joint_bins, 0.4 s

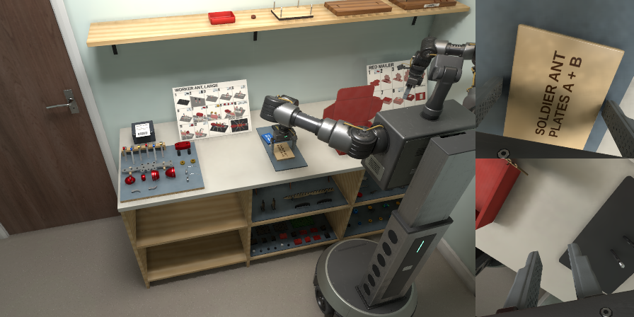R joints 123 41 -120 100 -74 26 -80, 530 -325 1049, 0 10 -100, 72 -69 -7, 30. L joints 95 45 -119 95 -65 1 139, 520 368 831, 0 0 -100, 1 100 0, 110. Torso joints 720. Base. Camera -801 983 2037, 72 -20 -66, -27 -96 0

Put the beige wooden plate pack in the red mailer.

128 128 128 128 128 128 128 70 125 127 128 126 130 126 127 255 128 128 128 128
